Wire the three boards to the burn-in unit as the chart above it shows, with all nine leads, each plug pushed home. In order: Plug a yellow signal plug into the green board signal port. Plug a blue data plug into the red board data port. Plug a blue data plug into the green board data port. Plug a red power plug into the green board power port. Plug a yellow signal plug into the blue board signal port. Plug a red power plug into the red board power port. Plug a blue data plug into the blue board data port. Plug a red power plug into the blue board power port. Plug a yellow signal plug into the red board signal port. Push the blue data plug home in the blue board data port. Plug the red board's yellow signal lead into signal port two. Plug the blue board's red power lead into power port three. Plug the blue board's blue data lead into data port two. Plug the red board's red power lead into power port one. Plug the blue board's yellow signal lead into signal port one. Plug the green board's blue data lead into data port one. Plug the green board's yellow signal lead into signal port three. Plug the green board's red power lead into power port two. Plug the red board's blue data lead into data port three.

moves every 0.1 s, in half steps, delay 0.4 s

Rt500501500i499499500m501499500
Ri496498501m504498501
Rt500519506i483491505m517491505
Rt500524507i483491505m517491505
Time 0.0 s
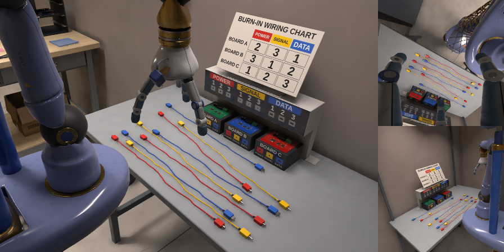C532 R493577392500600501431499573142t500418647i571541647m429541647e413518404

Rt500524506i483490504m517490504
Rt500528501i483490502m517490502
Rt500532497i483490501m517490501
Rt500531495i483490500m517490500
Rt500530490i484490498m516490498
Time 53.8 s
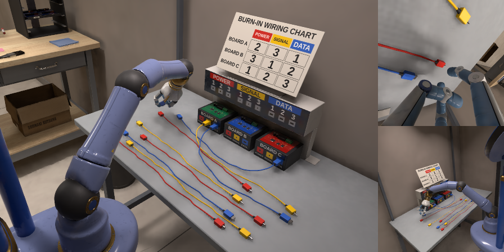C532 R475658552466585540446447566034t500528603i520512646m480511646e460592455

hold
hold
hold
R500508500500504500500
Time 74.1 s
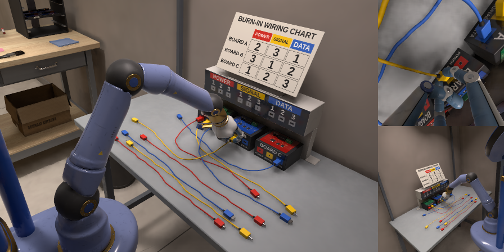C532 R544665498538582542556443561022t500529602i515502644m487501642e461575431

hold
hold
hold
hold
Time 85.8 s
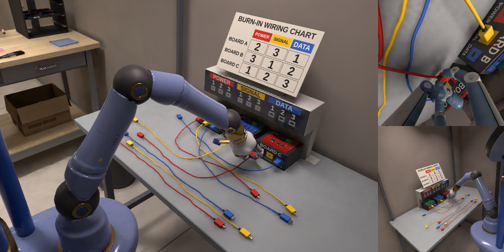C532 R558666473543581540560441554023t500529602i514504644m485504645e468573418

R510500511
R510500511
R510500511
R514498513e506510516
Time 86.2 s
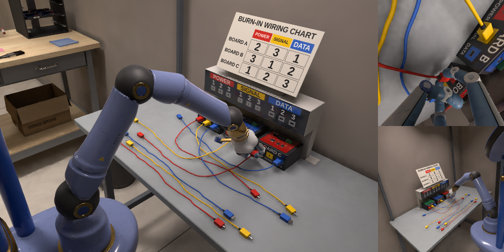C532 R560665475543582538560442555023t500529602i514504644m485504645e469575422

R517500516
R518500519
R518500519
R519500517
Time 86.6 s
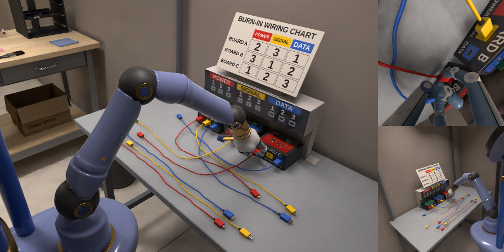C532 R562665477543582538560443556023t500529602i514503644m485502644e470577424

R512502512
hold
hold
hold
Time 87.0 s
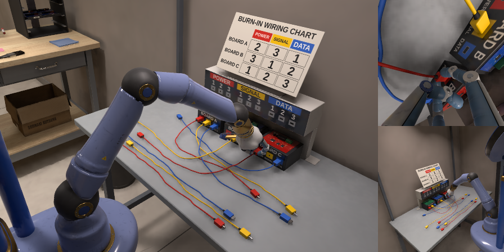C532 R565665480543582538560443556022t500529602i513499642m485497642e472579426

R499502502
R493502495
R491502492
R491502492
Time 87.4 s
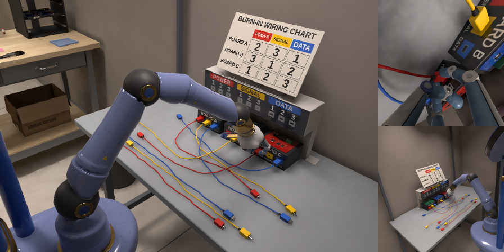C532 R566665480543582538560443556022t500529602i513497641m485496642e472579426

R493500495
hold
hold
Ri507504499m493504499
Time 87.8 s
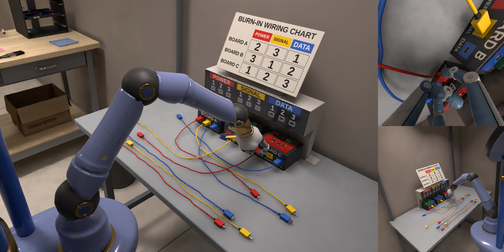C532 R564665479543582538560442555023t500529602i513504644m485502644e471577425

hold
Rt500499498i507503499m493503499
R498500499i509505500m493505500
Rt500499498i503504502m498504502
Ri500503503m502504502
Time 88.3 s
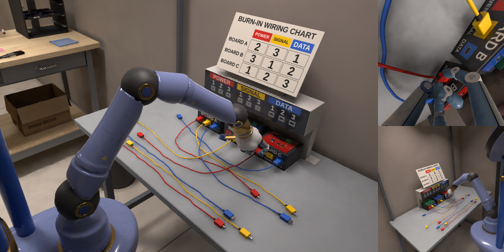C532 R564665479543582538560443556026t500529602i515506643m482504644e471577425

Ri497500502m504502502
Rt500500501i497500502
Rm502500501
Rt500501502
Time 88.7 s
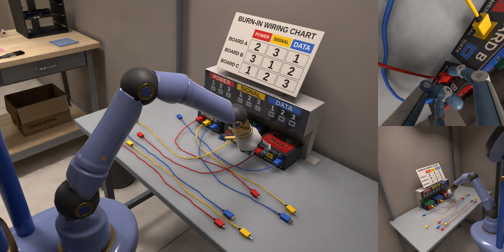C532 R563665479543582538560442555036t500528600i523512645m477510645e471577425

Rt500501502
hold
R500498500
R495492496
R489484491
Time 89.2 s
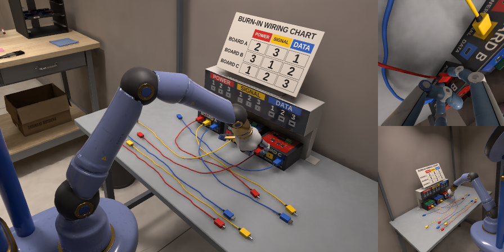C532 R563665479543582538560443555034t500528602i520512646m480511646e471577425

R476468479500506500500
R465456470500516500500
R457456464500526500500
R457464464499534502500
R459470463499538502500
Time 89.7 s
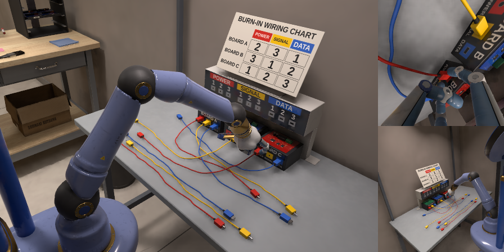C532 R561662476544582538561442554034t500529602i520512646m480511646e467574423

R462474457499540502500
R466482453499540502500
R470490448499540502500
R474496445499540502500
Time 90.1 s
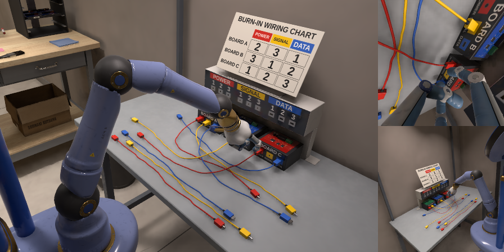C532 R552654468550582527572443539034t500529602i520512646m480511646e453568421

R474496443499540502500
R475498441499540502500
R477498442499540502500
R479498443499540502500
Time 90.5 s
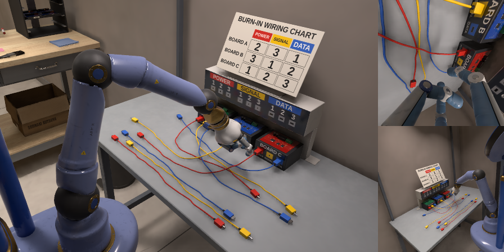C532 R546651459555582515580443520034t500529602i520512646m480511646e445566420

R479500443499540502500
R477500442499540502500
R478502440499540502500e483502510
R481508444499538502500e485504520
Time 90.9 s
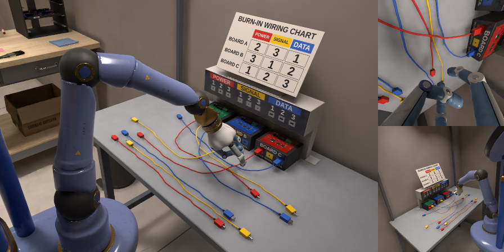C532 R541651446555583499583445496034t500529602i520512646m480511646e439564418

R480512446497538501500e489506526
R480518446497540501500
R481522448499540502500
R484526452499538502500
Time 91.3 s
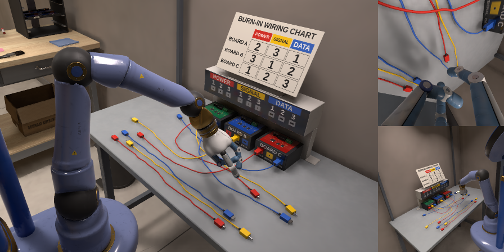C532 R536652433552584484579446472034t500529602i520512646m480511646e435564418

R486524457499532502500
R488520467500526500500
R490516474500520500500
R493510482499512502500
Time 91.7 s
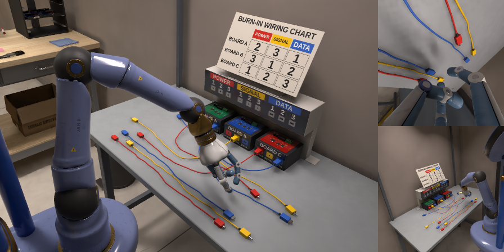C532 R531657420543584468567446449034t500529602i520512646m480511646e433566426

R497506488499508502500
hold
R501502498500502500500
hold
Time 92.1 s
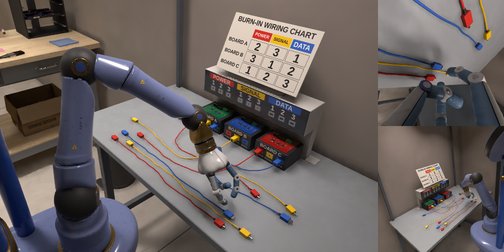C532 R529660414537585462559447439034t500529602i520512646m480511646e435568430

R500500500
hold
hold
R500514500497500503500
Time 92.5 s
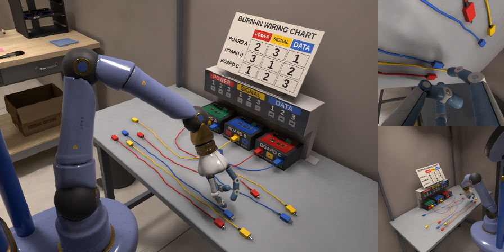C532 R529661413536585461558447438034t500529602i520512646m480511646e435568431

R499532502495502507500
R501544503495502507500
R499546502495500507500
R499536502
R500522500
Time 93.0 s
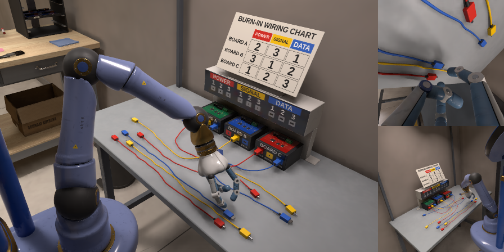C532 R529662413536585460558447439034t500529602i520512646m480511646e436569432

R498508499500500500500
R500502500
hold
hold
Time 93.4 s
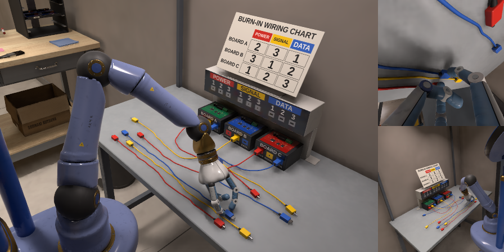C532 R529671414532584457560447440034t500529602i520512646m480511646e441573439

Ri499499500m507496501
Ri490494498m514492493
Ri486492493m514492493
Ri486491493m514492492
